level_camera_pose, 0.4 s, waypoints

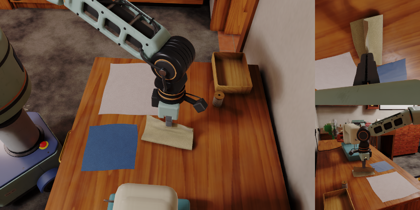R 26 599 387, -1 100 -7, -17 -7 -98, 1. Camera 633, -1 79 61, 100 1 0
R507650347499600493483493402001

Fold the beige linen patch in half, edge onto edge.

R506649345498600492483492402000
